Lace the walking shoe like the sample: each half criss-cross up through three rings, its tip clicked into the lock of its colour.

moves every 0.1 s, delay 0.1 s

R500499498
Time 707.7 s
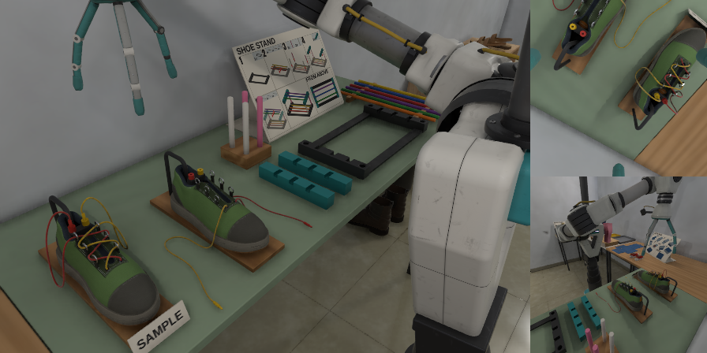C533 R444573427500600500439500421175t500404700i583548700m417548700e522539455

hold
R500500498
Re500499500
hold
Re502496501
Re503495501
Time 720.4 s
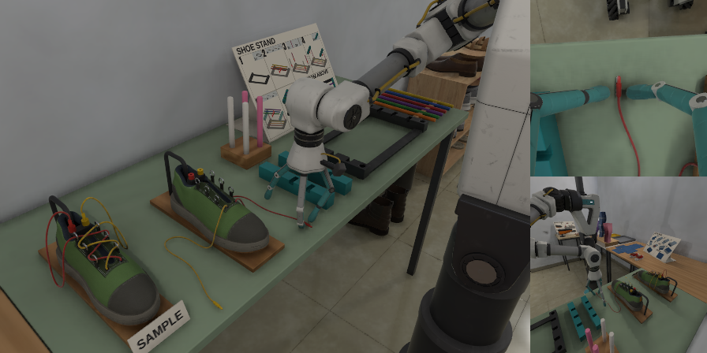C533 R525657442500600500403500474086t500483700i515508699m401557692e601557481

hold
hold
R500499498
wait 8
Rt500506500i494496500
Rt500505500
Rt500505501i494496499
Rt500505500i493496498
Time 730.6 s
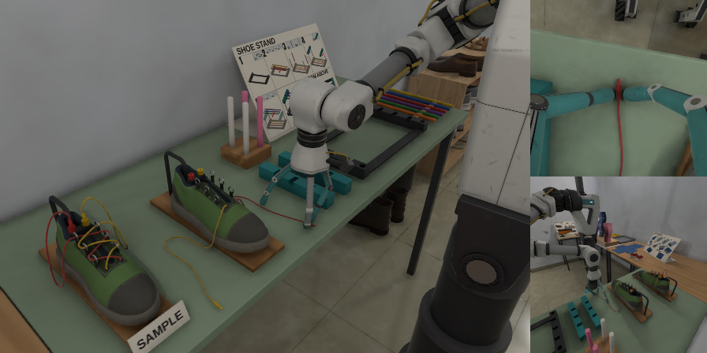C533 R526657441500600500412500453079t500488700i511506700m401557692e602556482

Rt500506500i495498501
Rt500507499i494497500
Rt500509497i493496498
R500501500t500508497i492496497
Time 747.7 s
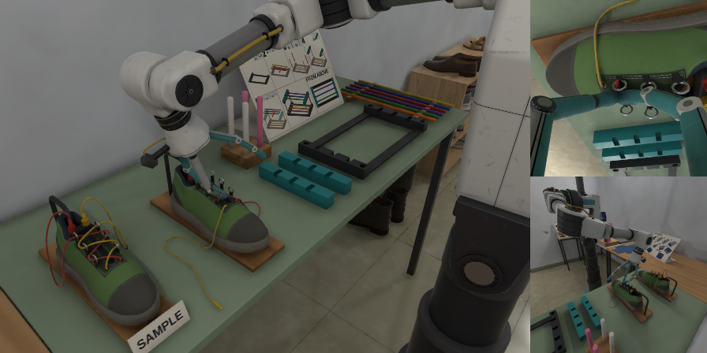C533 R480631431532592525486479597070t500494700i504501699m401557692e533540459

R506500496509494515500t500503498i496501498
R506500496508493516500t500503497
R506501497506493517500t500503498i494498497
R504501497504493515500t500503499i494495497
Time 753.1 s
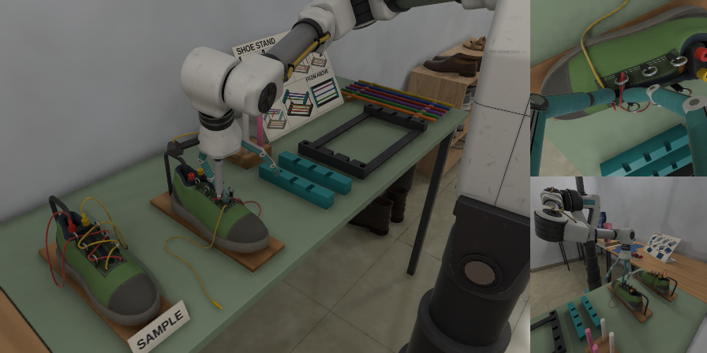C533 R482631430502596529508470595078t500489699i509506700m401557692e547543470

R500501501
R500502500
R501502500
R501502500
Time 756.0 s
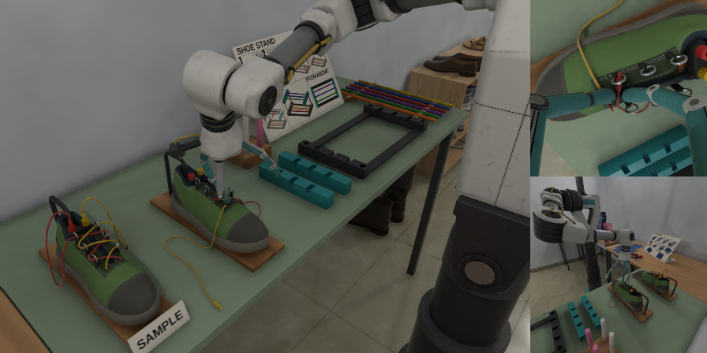C533 R483633431502596529508470595078t500489700i509506700m401557692e548544470

hold
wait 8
R500499498500499501500
R499499498499497502500
R499499498499496503500
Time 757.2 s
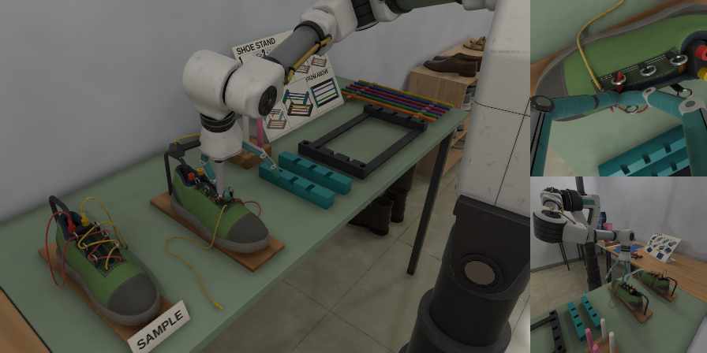C533 R482633431501596529508471595071t500494699i504504699m401557692e548544470

R499499498498494503500
R498499497498493503500
R498499497499492502500
R498499497499491502500
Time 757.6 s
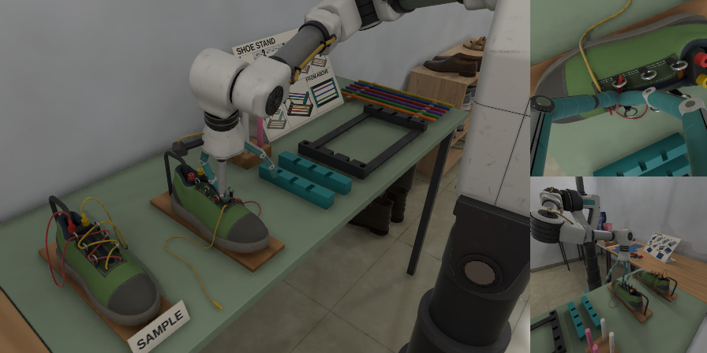C533 R482633431497596528504472596071t500494699i504504699m401557692e550544472

R498499498499491502500
R498499498498491503500
R499499498498492503500
R499498498498493503500
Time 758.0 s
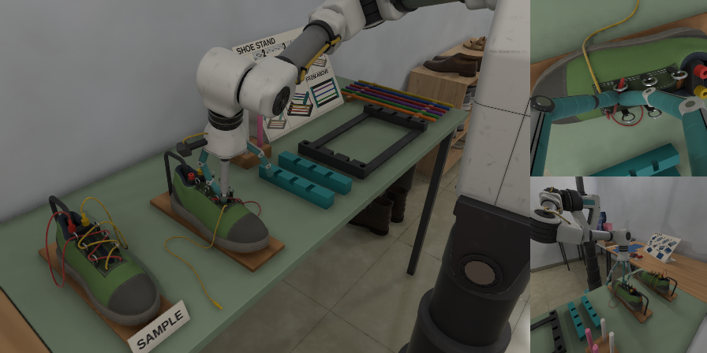C533 R481633431492596526494474596071t500494699i504504699m401557692e553543473

R499498499499493502500t500502500i498496499
R499498498499494501500t500503499i497494498
R499499498500494500500t500504499i497493498
R498499498500496500500t500504498i496492497
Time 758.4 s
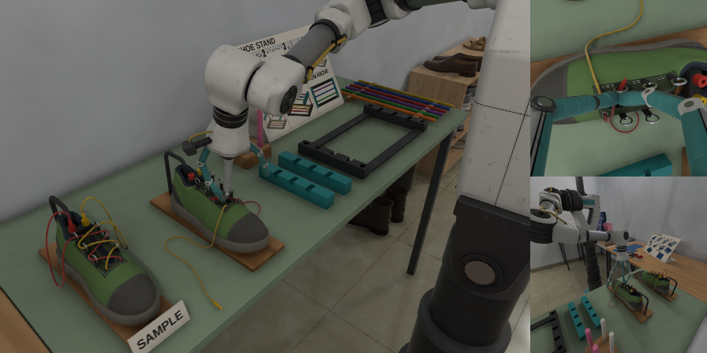C533 R480632430487596523486475596069t500495699i504503698m401557692e555543475

R499499499500497500500i495491496
R499499499t500505498i495490496
hold
hold
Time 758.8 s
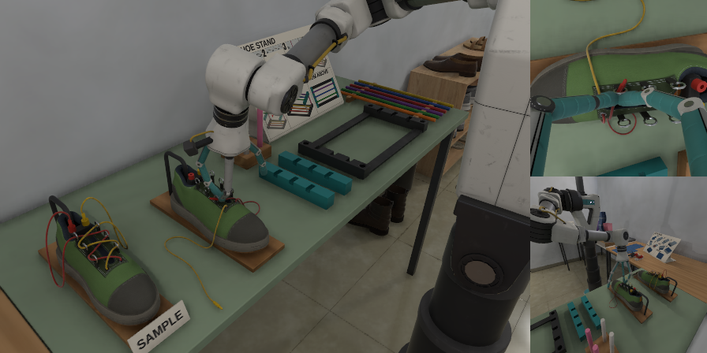C533 R479632430486597522482476595069t500495699i503503698m401557692e555543475

Rt500493501i505503500
Rt500494500i504502499
Rt500494500
Rt500492501i503502500
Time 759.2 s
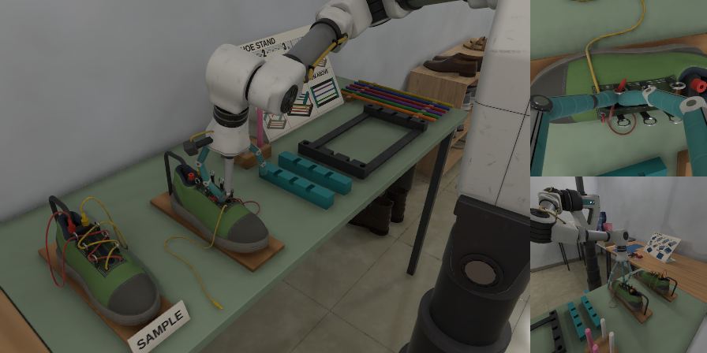C533 R479632430486597522482476595073t500492698i506504697m401557692e555543475

Rt500491502i501501501
Rt500492503i501500502
Rt500500501i500499502
Rt500505499i500498501
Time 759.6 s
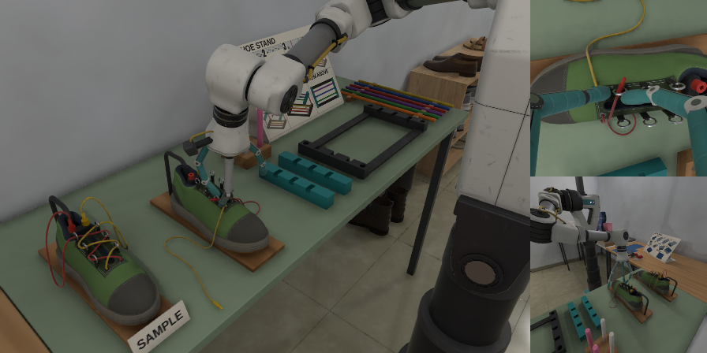C533 R479632430486597522482476595081t500483700i507506698m401557692e555543475

Rt500506498i499497500
Rt500504499i500497499
Rt500503500
Rt500504500i502498498
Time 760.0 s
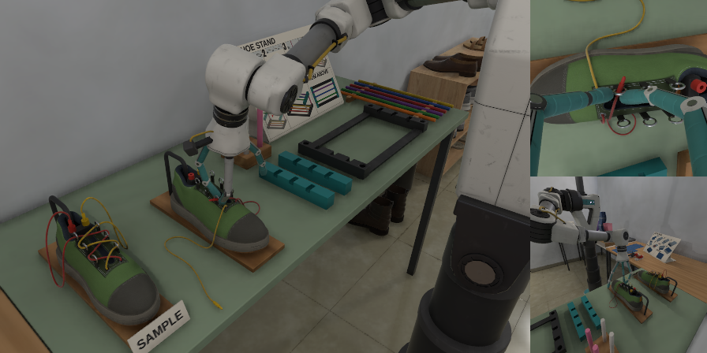C533 R479632430486597522482476595077t500487700i506504699m401557692e555543475

Rt500504499i502499498
Rt500504499i503500499
Rt500502499
R500498498t500499500i503501502
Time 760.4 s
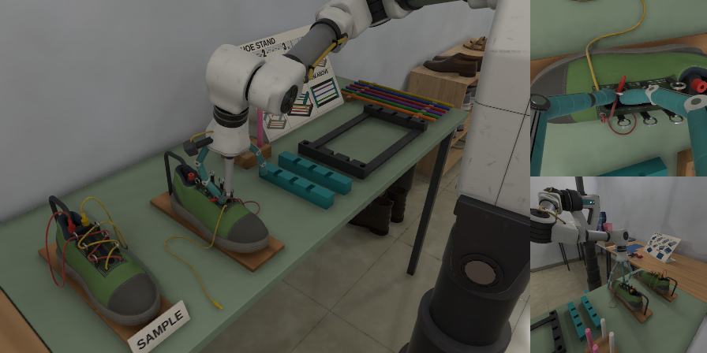C533 R480632430486597522482476595075t500491699i507504697m401557692e555543475

R500496498t500496500i500500502
R500493499
R501491499e502492503
R500490498500502499500t500501500i499499499
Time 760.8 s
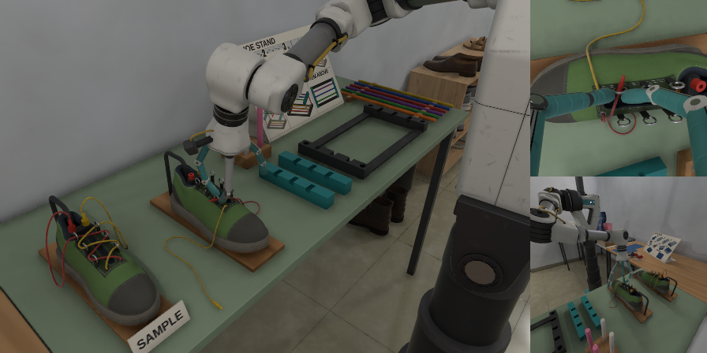C533 R480632430486597522482476595077t500488699i508505698m401557692e555543475

R498492497501504497500i499500500
R500500499500500500500i501500500
Ri502501501
R503502500
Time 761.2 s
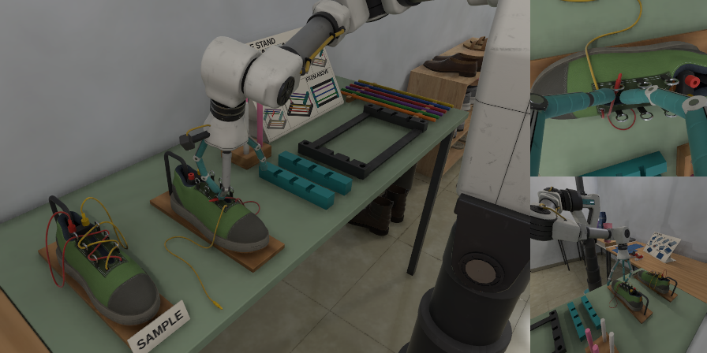C533 R479629430488597523484476596077t500488699i507505698m401557692e554541475

hold
hold
hold
hold
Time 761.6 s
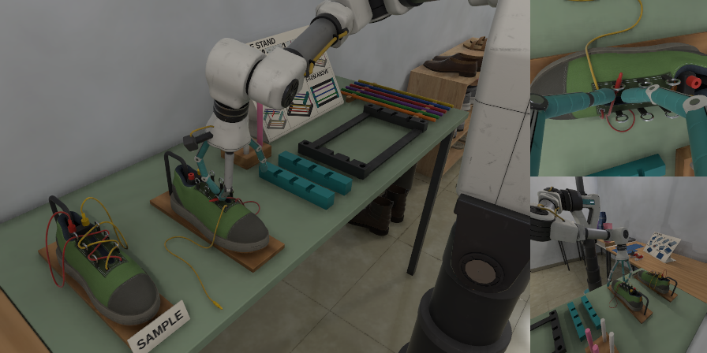C533 R480630430486597522482476595078t500489699i509505699m401557692e555541475

hold
Rt500498500i503501500
hold
hold
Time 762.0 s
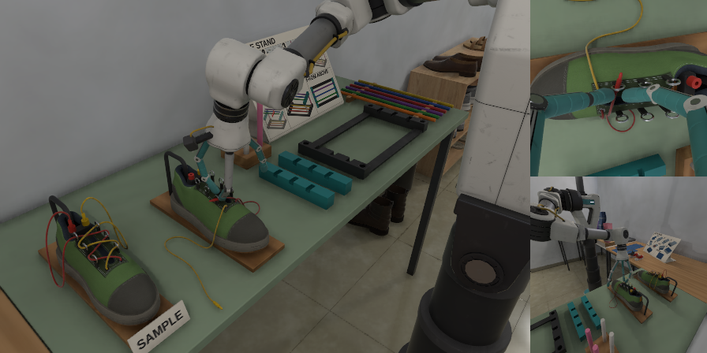C533 R480630430486597522482476595079t500488699i510506699m401557692e555541475

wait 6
R500497498
R500496498
R498495497501501499500
R497495496502501497500
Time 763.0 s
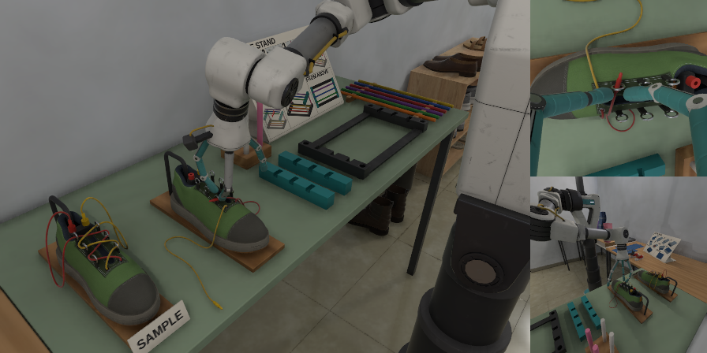C533 R480630430486597522482476595081t500487699i512506699m401557692e555541475

R494496495503502496500
R492498494503503494500
R491499493503503494500
R491499493503504493500
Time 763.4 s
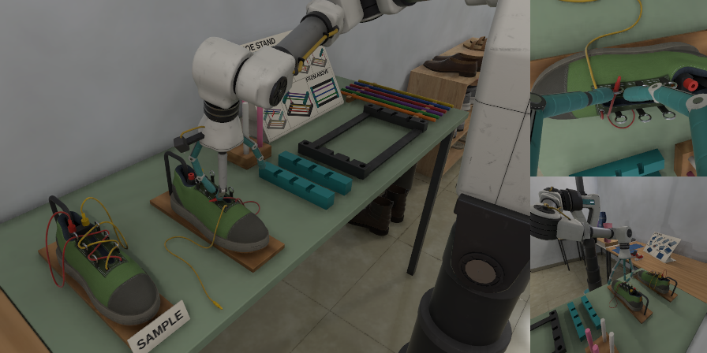C533 R478629429492596525484474595081t500487699i512506699m401557692e551540473

R491499493504504493500
R492501493504504493500
R494503494504504493500
R497505496503504493500
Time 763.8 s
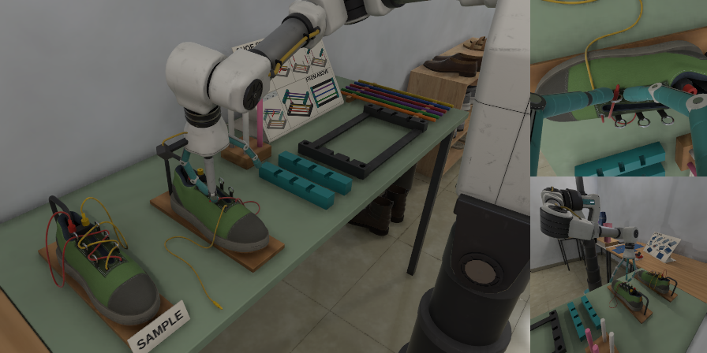C533 R476629427501596529486471595081t500487699i512506699m401557692e543540467

R499507498502503495500
R500507500
R500506501
R500504501
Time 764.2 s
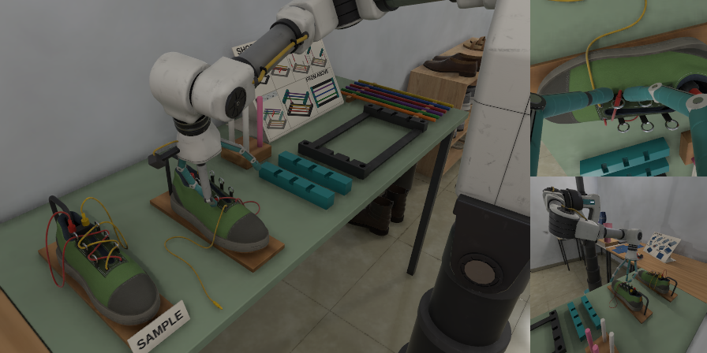C533 R475632427507595531487470595081t500487699i512506699m401557692e538541463

R500503500
hold
hold
hold
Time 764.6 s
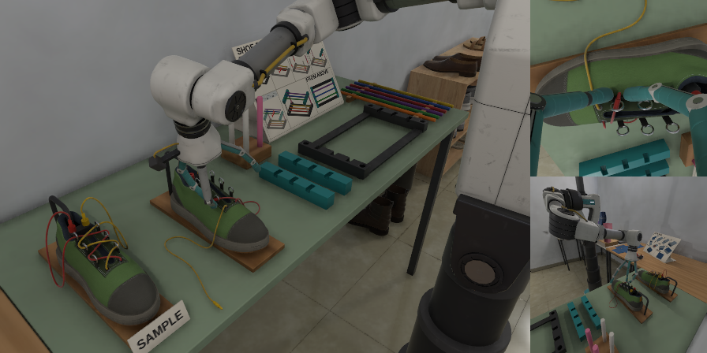C533 R475633428507595531487470595081t500487699i512506699m401557692e539542463

Rt500504501i495498501
hold
Rt500505500i495497500
Rt500504500
Rt500504499i498499499
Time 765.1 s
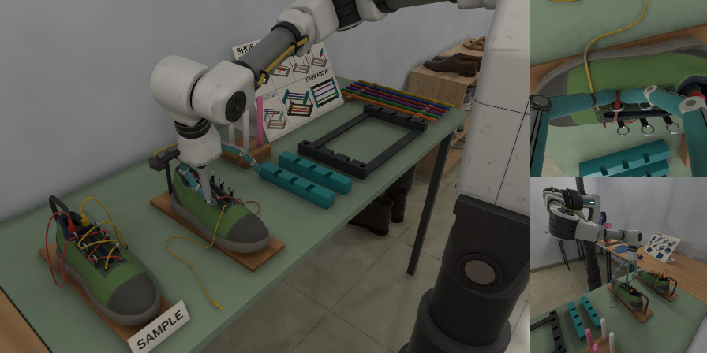C533 R475633428507595531487470595075t500491700i507504700m401557692e539542463

Rt500505499i497498499
Rt500506498i496496499
Rt500506498i495494499
Ri494493498
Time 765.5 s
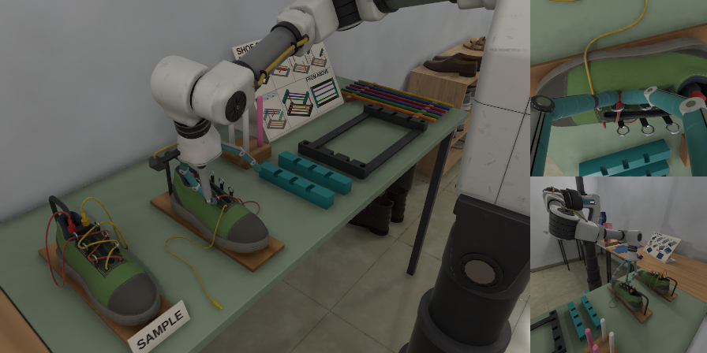C533 R475633428507595531487470595073t500494700i506505700m401557692e539542463

Ri495492497
Ri495491496
hold
hold
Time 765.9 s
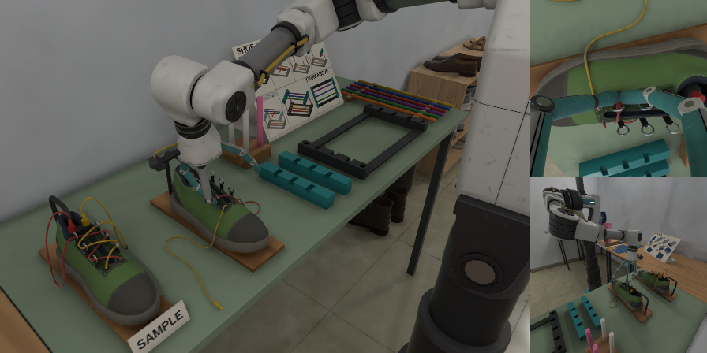C533 R475633428507595531487470595072t500494700i506504700m401557692e539542463

R500499497500498498500
R500499495500496497500
R499500494501494496500
R498501494503493495500
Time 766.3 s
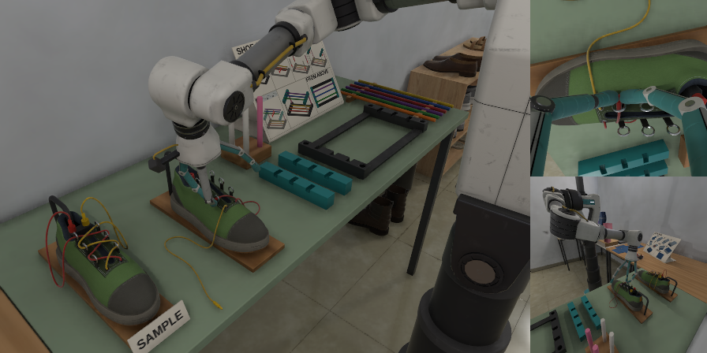C533 R475633427508595531484471594072t500494700i506504700m401557692e538542463

R497501493504493495500
R496502492505493494500e483496484
R496502493507494493500
R496503493508494492500
